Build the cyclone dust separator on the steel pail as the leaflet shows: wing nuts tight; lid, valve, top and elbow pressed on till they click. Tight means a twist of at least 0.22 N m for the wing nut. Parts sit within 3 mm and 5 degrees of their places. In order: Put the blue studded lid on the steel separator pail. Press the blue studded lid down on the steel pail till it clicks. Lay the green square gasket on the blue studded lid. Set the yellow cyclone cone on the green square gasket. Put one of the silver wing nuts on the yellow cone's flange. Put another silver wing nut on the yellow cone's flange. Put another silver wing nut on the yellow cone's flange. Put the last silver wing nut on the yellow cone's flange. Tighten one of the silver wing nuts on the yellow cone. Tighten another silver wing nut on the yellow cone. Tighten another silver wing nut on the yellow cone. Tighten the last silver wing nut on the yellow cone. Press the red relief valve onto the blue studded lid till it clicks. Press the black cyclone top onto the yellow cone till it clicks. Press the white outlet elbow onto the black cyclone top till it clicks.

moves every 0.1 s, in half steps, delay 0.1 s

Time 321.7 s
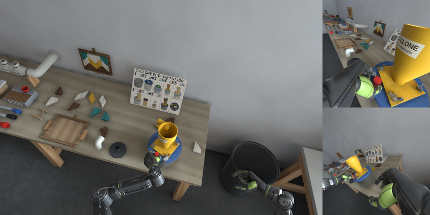C553 R613757326412547498498500600024t515520625i515574626m506543574r490540566l479539560e644780243 L513785370543571556579500439009t515467624i515432625m506455562r490458556l478458551e443774306

hold
L498492497
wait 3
L498498497
L496502495
L496504495
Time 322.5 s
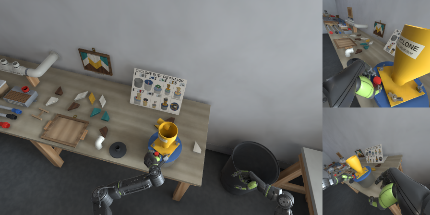C553 R613757326412547498498500600024t515520625i515574626m506543574r490540566l479539560e644780242 L513785371543570556579500439009t514467624i515432625m506455562r490458556l478458551e443774306

L498504497
L498500497
L498496497t502485495i502514496r500499500
Lt500495499i500505499
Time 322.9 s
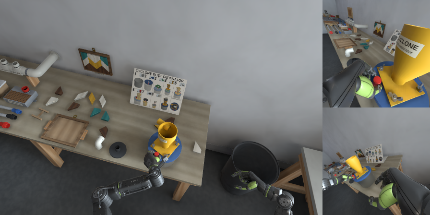C553 R613757325412547498498500600024t515520625i515574626m506543574r490540566l479539560e644780243 L513785370543570557579500439008t515467624i515432625m506455562r490458556l478458551e443775306

Lt500501500i500499500r500501500
L498496497t500503500i500497500r500501500
Lt500505500i500496500
Lt500515500i500490500m500501505r500501504l500502504
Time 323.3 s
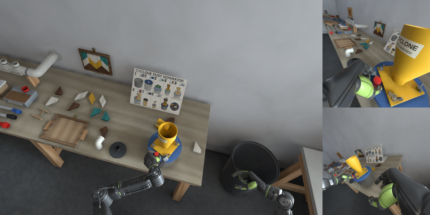C553 R613757326412547498498500600024t515520625i515574626m506543574r490540566l479539560e644780243 L513785370543570556579500439012t515469624i515430625m506455562r490458556l478458551e443775306

Lt500512500i500492500m500502507l500501503
Li500498500m500502507r500501507l501502506
Lm500500506l501500503
Lm500500505r500500504l500500503
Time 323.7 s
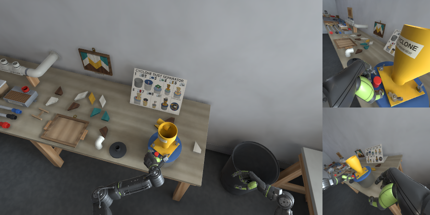C553 R613757325412547498498500600024t515520625i515574626m506543574r490540566l479539560e644780243 L513785370543570556579500439028t514482624i515421625m506457569r490459561l478460555e443775306

Lr500500502l500500502
Lr500500502
L498496497
L491484489l501500501
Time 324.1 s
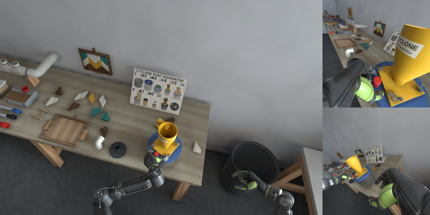C553 R613757325412547498498500600024t515520625i515574626m506543574r490540566l479539560e644780243 L513785370543570556579500439027t515482624i515423625m506457574r490460566l478460558e443775306

L481468479t500501500
L466460473500502500500l500501501
L450462476500504500500t500503500i500498500l500501501e451482490
L425488495500510500500e424486471
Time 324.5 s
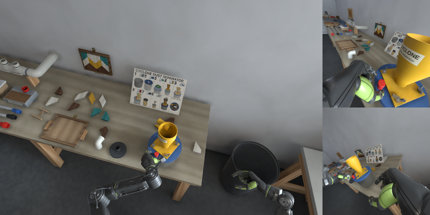C553 R613757325412547498498500600024t515520625i515574626m506543574r490540566l479539560e644780243 L508779366544570556579500438028t514483624i515423625m506457574r490460566l479461559e439773305

L406514516500514500500t501504500i500496500e404496449
L396528526500516500500e398496435
L397530528500518500500t500503500i500496500
L398534529500516500500t500502500
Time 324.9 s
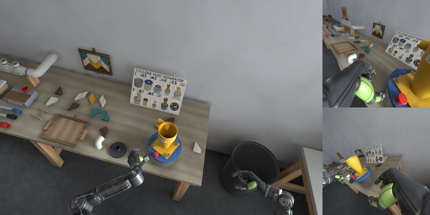C553 R613757326412547498498500600024t515520625i515574626m506543574r490540566l479539560e644780243 L489782370549571551572500431034t515487624i515419625m506457574r490460566l479461560e421771296

L401536532502514499500t500502500
L406542536502512499500
L408548539500510500500
L413552541500508500500e475490471
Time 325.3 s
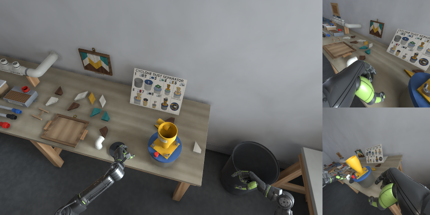C553 R613757325412547498498500600024t515520625i515574626m506543574r490540566l479539560e644780243 L469791378554571546564500424037t515489624i515417625m506457574r490460566l479461560e407770283

L415552541500506500500
L423550538500504500500
L435546534500504500500
L453532524
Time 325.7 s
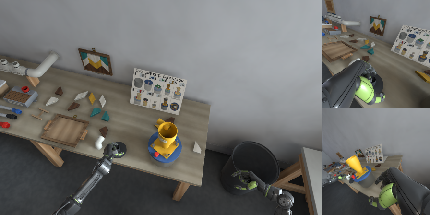C553 R613757326412547498498500600024t515520625i515574626m506543574r490540566l479539560e644780243 L452802387556571543561500421037t515489624i515417625m506457574r490460566l479461560e403769278

L471518515
L485508507
L494502502
hold
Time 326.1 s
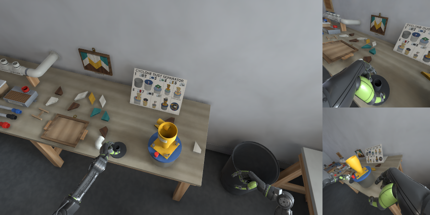C553 R613757326412547498498500600024t515520625i515574626m506543574r490540566l479539560e644780243 L446806390557571542560500420037t515489624i515417625m506457574r490460566l479461560e403769279

L499500498500502500500
hold
hold
hold
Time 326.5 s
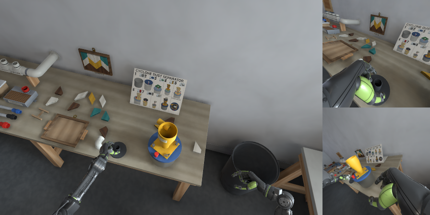C553 R613757325412547498498500600024t515520625i515574626m506543574r490540566l479539560e644780243 L446807390557571542559500420037t515489624i515417625m506457574r490460566l479461560e403769279

hold
hold
L502498499
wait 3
R487496513500504500500t500502500i500498500 L498512507
R474494528500506500500t500506500i500493500 L497526515
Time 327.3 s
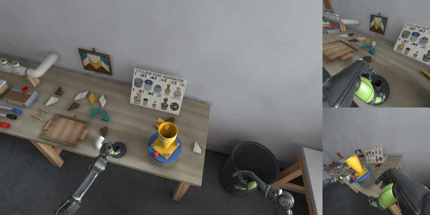C553 R613757326412547498498500600024t515520625i515574626m506543574r490540566l479539560e644780243 L447807390557571542559500420037t515489624i515417625m506457574r490460566l479461560e404769279

R457492549500510497500i500493500 L497542522
R443492563500516497500t500510500i500492500 L499548524
R429492568500522497500t500505500i500492500 L500544516e520514515
R420494570500524497500t500506500i501492500 L501532507e513512507
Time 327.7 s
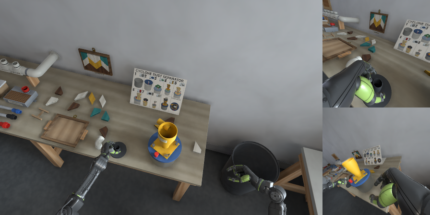C553 R604756336412548504505501600013t515527625i515567626m506543574r490540566l479539560e646776246 L446815395557571541559499419037t515489624i515417625m506457574r490460566l479461560e408773282

R414498565500528497500t500504500i501493500e510464538 L501522502e509510505
R410504561499530498500t500505500i501494500e500478551 L502518499t500494500i500505500
R406510551499532498500t500505500e482504565 L502508499
R402514547500534497500t500502500i500497499e460530585 Li500505500
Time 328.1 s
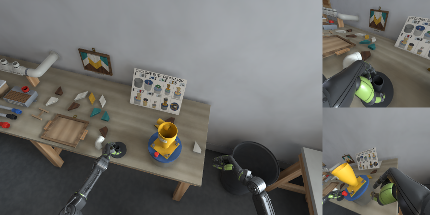C553 R587757351416551520524502597002t515533625i516557626m506543574r490540566l479539560e648769255 L447821396557571542559500420035t515488624i515418625m506457574r490460566l479461560e410774284

R398518539500534497500t500503500i500499499e437554595 Lt500496500i500505500
R395520534499536496500e418558606 Li500505500
R391520527499538496500i500501500 Lt500497500i500505500
R390524518499538496500 Lt500496500i500505500
